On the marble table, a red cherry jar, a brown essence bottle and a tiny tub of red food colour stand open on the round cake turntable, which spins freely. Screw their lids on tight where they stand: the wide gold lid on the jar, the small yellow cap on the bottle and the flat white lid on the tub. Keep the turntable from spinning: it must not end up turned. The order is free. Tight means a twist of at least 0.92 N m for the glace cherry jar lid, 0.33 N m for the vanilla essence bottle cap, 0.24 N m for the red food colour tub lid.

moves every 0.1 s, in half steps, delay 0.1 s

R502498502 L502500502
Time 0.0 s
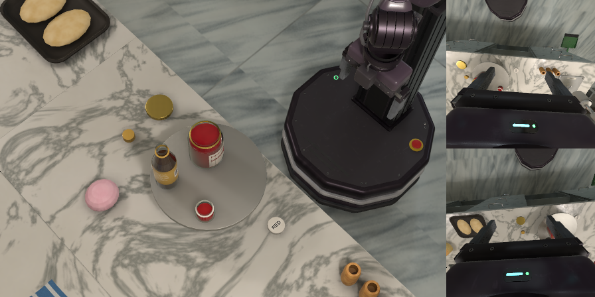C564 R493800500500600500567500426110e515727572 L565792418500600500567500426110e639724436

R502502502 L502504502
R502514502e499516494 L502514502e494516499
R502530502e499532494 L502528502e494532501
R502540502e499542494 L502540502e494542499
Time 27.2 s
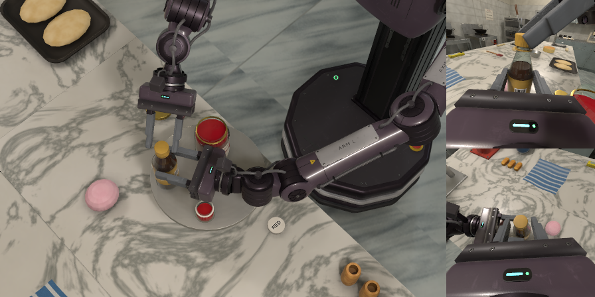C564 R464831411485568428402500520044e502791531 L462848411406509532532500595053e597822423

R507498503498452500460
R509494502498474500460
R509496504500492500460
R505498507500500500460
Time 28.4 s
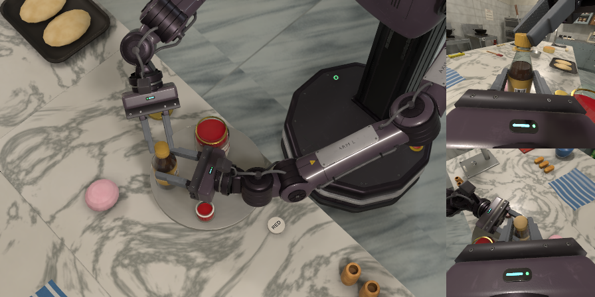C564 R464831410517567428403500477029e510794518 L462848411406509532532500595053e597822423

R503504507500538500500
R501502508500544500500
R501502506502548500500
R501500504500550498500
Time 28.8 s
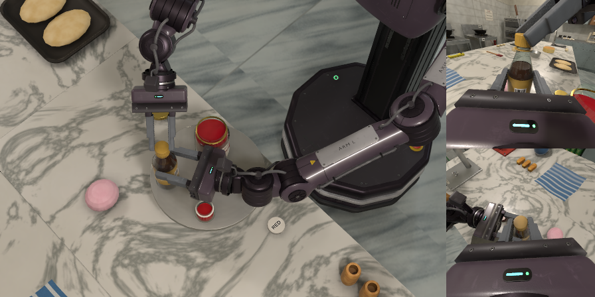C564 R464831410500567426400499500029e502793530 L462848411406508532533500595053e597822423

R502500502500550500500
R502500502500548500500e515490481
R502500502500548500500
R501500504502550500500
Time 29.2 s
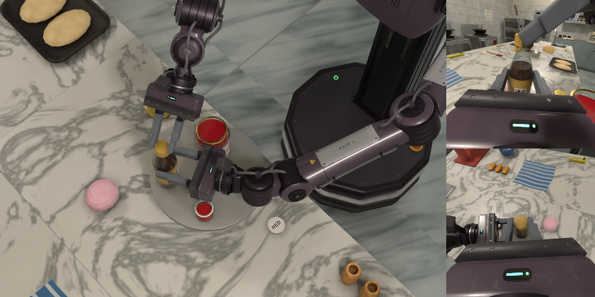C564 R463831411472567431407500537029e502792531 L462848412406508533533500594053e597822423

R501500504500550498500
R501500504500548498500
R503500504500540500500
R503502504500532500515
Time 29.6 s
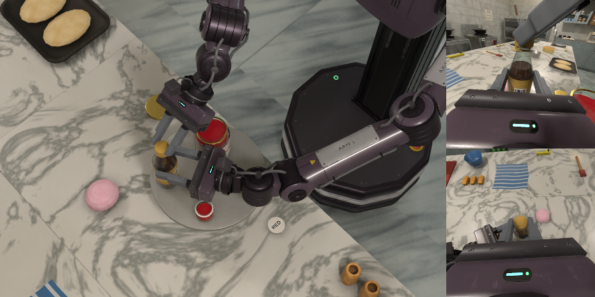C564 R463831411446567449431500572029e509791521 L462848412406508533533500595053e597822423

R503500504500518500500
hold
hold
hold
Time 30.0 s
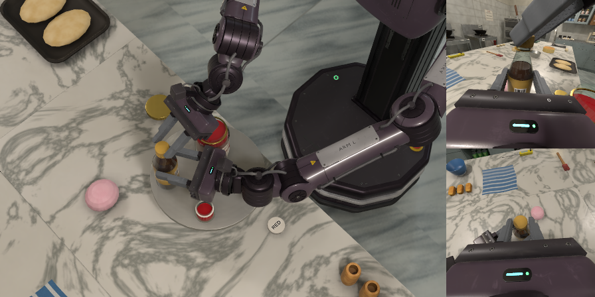C564 R463831411439567458443499582041e515791514 L462848411406508532532500595053e597822423

R501498504
R501500504500496498500
R500500502500480498500
R501500504500462500500
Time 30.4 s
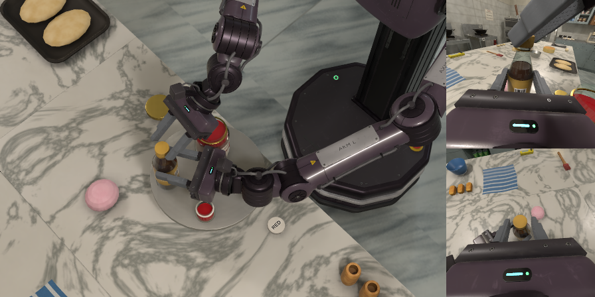C564 R463831411440567457442500581044e515791515 L462848411406508532532500595053e597822423

R501498504500444500500
R503498504500432500500
R502498502500426500500
R504498501500424500500
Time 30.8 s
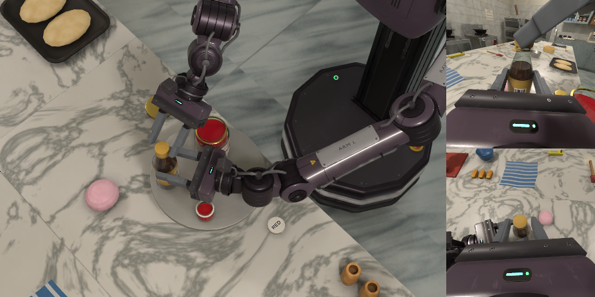C564 R463831411461567437415500553044e504792528 L462848411406509532532500595053e597822423

R504500501500426500500
R504502501500430498500
R504502501498440498500
R506498501498452500460e558516418
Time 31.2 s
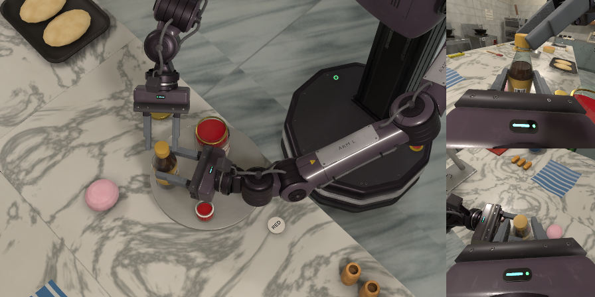C564 R463831411495568427400500507044e504793527 L462848411406509532532500595053e597822423

R509494502498472500460
R509492506500490500460
R504498509
R503500507500500500466
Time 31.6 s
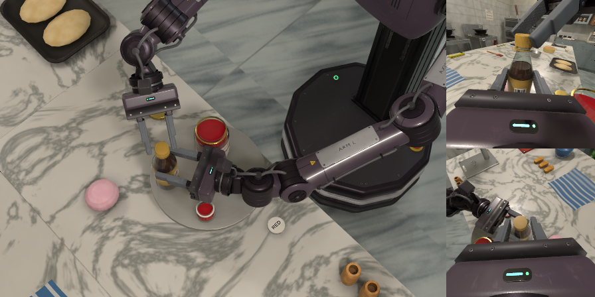C564 R464831410517567428403500477042e511794517 L462848411406508532532500595053e597822422

hold
R505500505500502500500
R503502506500514500500
R503504506500526500500
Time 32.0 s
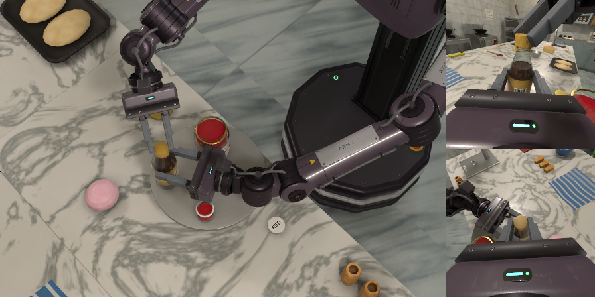C564 R464831410517567428403500477029e511795517 L462848411406509532532500595053e597822422

R503504507500538500500
R501502508500546500500
R501502508500550498500
R501502504500550498500
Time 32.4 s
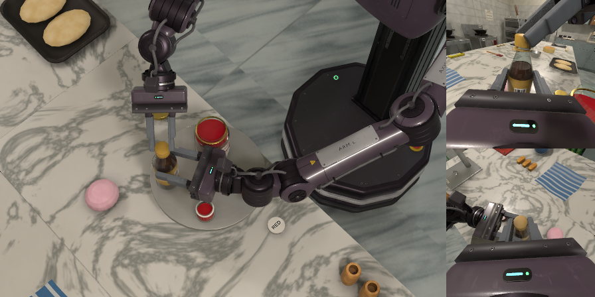C564 R464831410500567426400499500029e503794528 L462848411406508532532500595053e597822423

R502500502500550500500
R502500502500550500500
R502500502500550500500
R501500504500550500500
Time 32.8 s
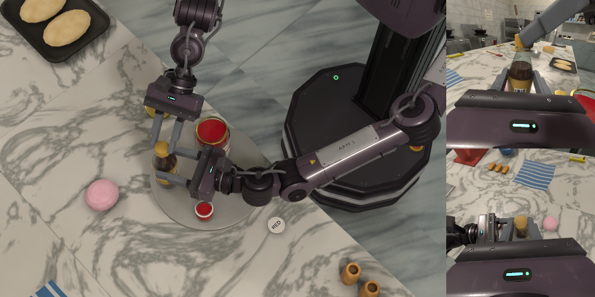C564 R463831411468567433409500542029e502795530 L462848412406508533533500594053e597822422

R501500504500550500500
R501500504500548498500
R503500504500540498500
R503500504500532500500
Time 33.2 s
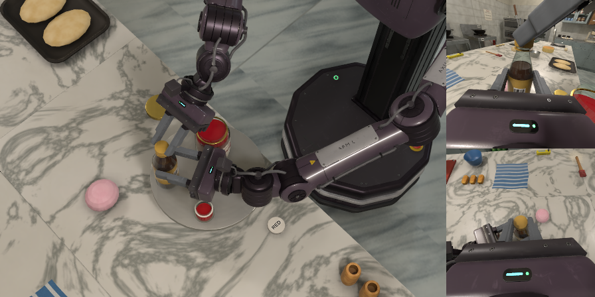C564 R463831411446567449431500572029e509793521 L462848412406508533533500594052e596822423

R503500504500520500500
hold
hold
R501500506498504500518 L500500500500496498522
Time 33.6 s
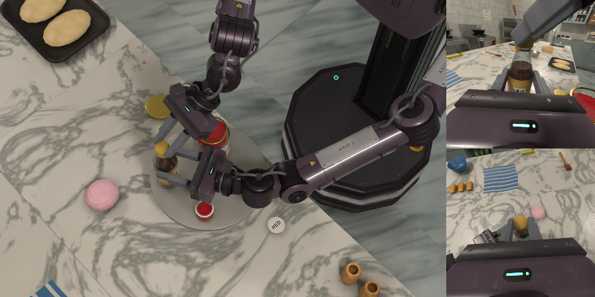C564 R463831411440567457441499581029e514793515 L462848412406508534534500594052e596822423

hold
hold
hold
hold
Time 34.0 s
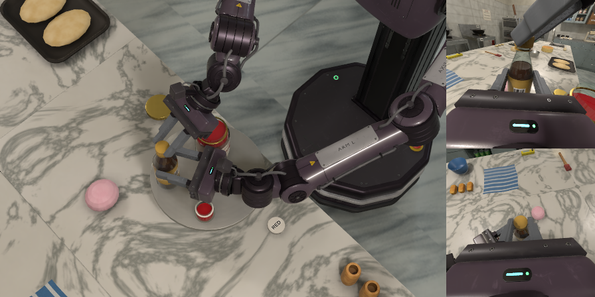C564 R463831411440567456441500581029e513793515 L462848412406508534534500594052e596822423

hold
L503494504
hold
hold
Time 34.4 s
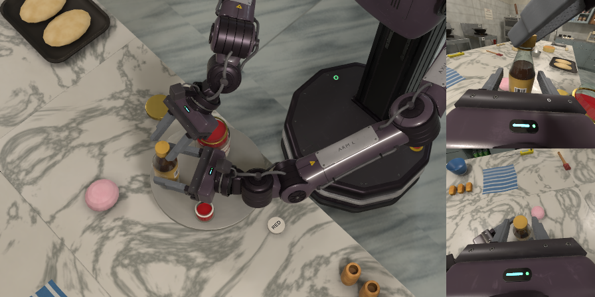C564 R463831411439567457442500582047e514793515 L462848411406509533533500594074e597822423

hold
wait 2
R500498502 L503496506
R498498500 L501496508
hold
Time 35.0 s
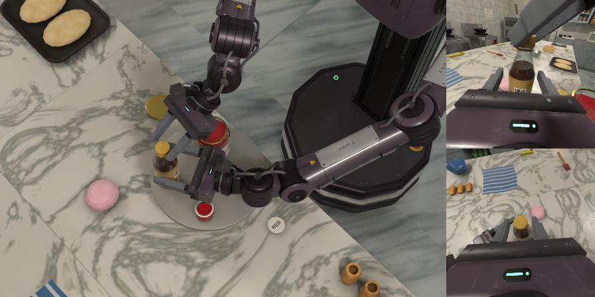C564 R463831411439567457442500582047e514793515 L462848411406509532533500595074e597821422

hold
hold
R501478506 L520494498
R507458505500500498511 L541490492
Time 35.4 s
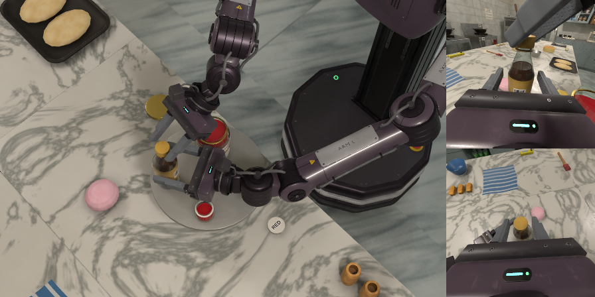C564 R463831411439567457442500582047e514793514 L462848412406509533533500595074e597821423

R531458502502496498500 L563486480
R558472497502492500500 L576488471500500500492
R588496493504488497500 L581498452497502496500e550484474
R610516489503486495500 L580512436496504491500e539490482
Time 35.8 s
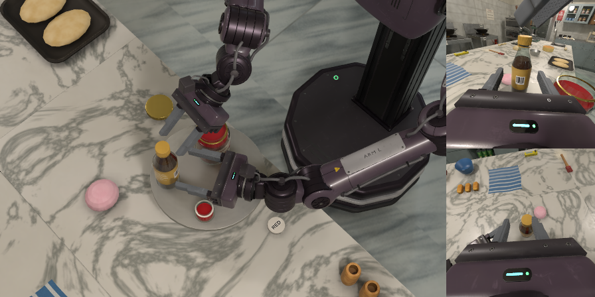C564 R471823410442568455439500579050e517789514 L476846406406509532532500595074e609817415

R613532483504484497500 L575522425496504489500e528502489
R607544474504484497500 L573530421496504489500
R601554465503486495500 L570536420496502491500
R598560459503488495500 L567542422496502491500
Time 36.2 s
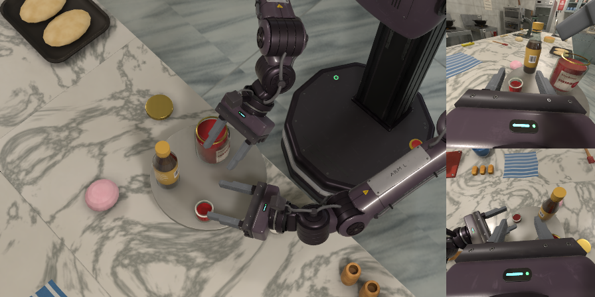C564 R493830405448570451431499572058e518790511 L490851390407517534534500594066e618815411

R596562457504488497500 L556536432497502493500
R594562460502486498500 L545528447499502494500
R585568466501488496500 L532522463
R570576473502490498500 L522514477498500498500
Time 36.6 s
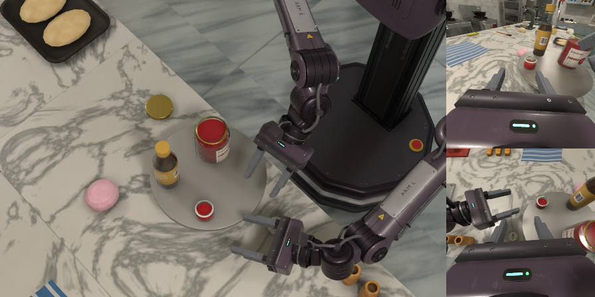C564 R514844394455573448424499565058e528797503 L503860374409523535536500593066e618822411

R546592483 L511506494498500498500
R523602494500496498500
R508594500
R503576506
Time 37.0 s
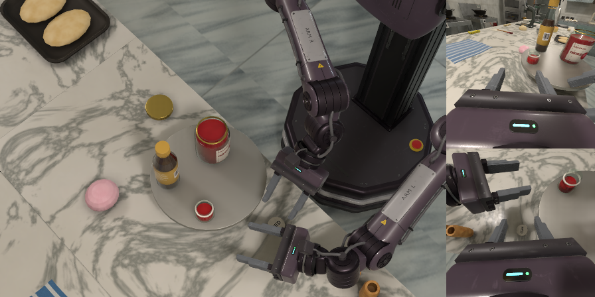C564 R525864389458574447421500561058e533807498 L506862370409524535536500593066e617825412

R503554506
R503532506
R503514504
L503496506
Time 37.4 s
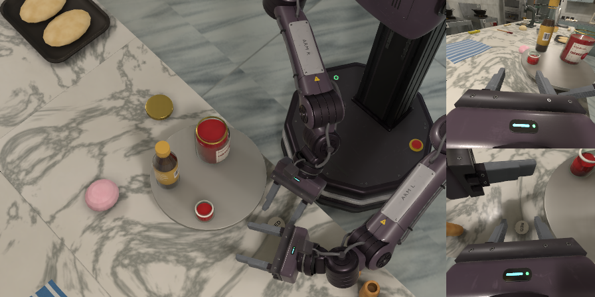C564 R526878389459574447421500561058e533814498 L506862370409524535536500593066e617825412

hold
hold
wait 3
R499496506 L500494508
hold
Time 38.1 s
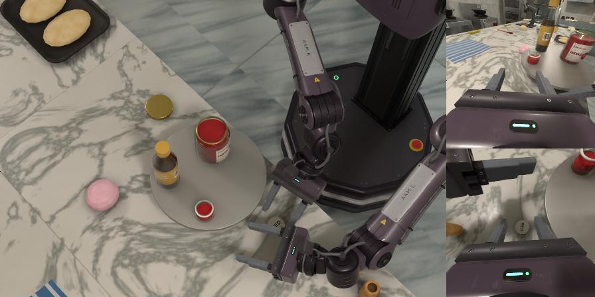C564 R526878389459574447421500561058e533814498 L506862370409524535536500593066e617825412

hold
hold
R501512504500502500500
R500526502500504500500
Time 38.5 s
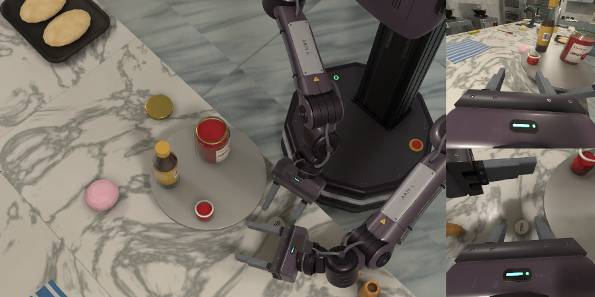C564 R526878389459574447421500561058e532814498 L505862370409524535536500593066e617825412

R500536502500504500500
R499542504500504500500
R501540504
R501532504
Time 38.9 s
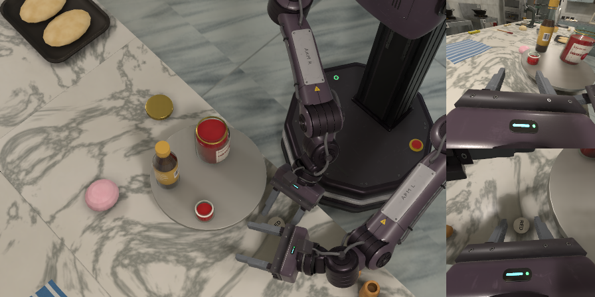C564 R526887389457574448423500563058e535818497 L505862370409524535536500593066e617825412

R499522504
R499514506e506522501
R501506506
hold
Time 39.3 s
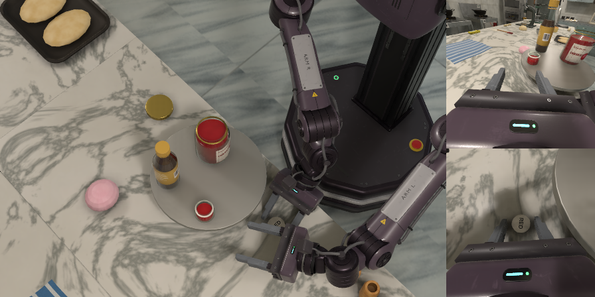C564 R526892389457574448423500564058e536822497 L505862370409524535536500593066e617824412

hold
R501496504500500500460
R501496504500500500460
R501498504498500500460
R501498506498500500460
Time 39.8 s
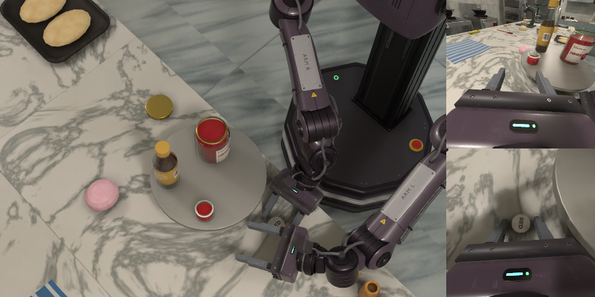C564 R526892389457574448423500564058e536823497 L505862370409524535536500593066e617824412

R499498506500500500460
hold
hold
hold
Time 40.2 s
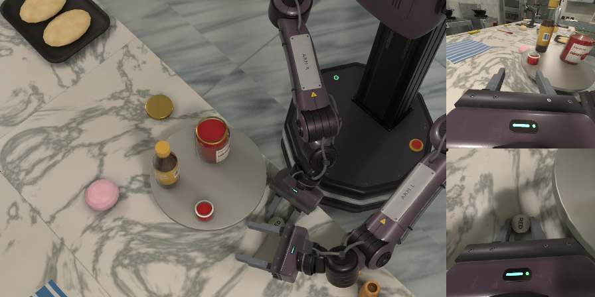C564 R526892389457574448423500563039e536823497 L505862370409524535536500593066e617825412

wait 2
Re508510499
Re503526504
R501498504e496538509
Re494552513
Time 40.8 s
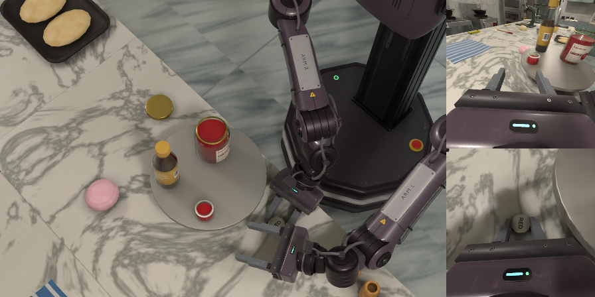C564 R526892389457574448423500563039e535824497 L505862370409524535536500593066e617825412

Re496546513
Re500542512
Re502542512
Re504540511
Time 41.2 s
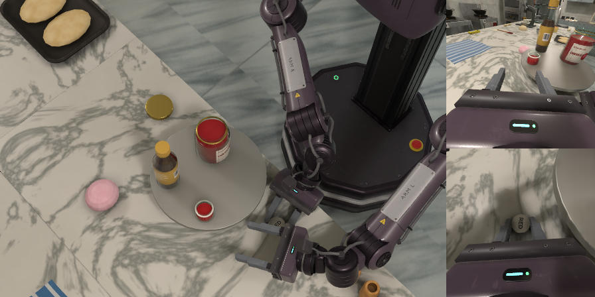C564 R526892389457574448423500564039e533834501 L505862370409524535536500593066e617825412

Re508538511
Re510536512
Re514536512
R499496504e514530508
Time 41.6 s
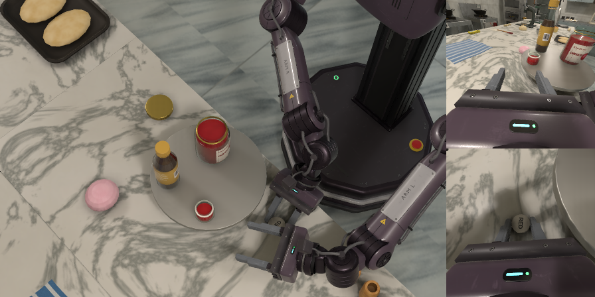C564 R526892389457574448423500563039e534843504 L505862370409524535536500593066e617825412

R499484504e508508499
R501466504
R503442504
R501424504
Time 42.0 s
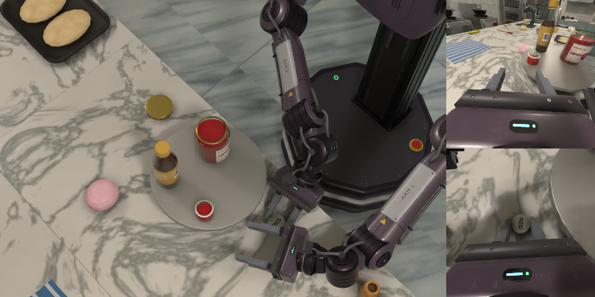C564 R526887389457574448423500563039e534847506 L505862370409524535536500593066e617825412

R500406502
R496402503500502500500
R472416503500504500500
R442436505500506500500
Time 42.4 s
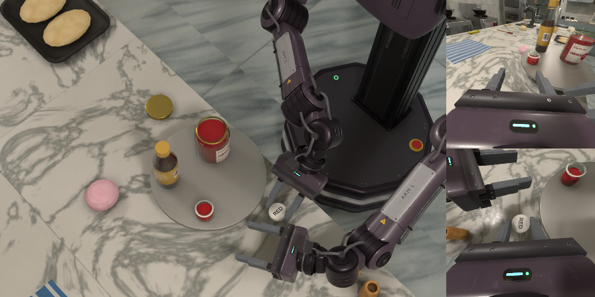C564 R525870389457574448423500564039e534842504 L505862370409524535536500593066e617825412

R415452504500508500500
R403462504500508500500 L500498508
R401466504500508500500 L493498518
R401468504498508500500 L485500529500502500500
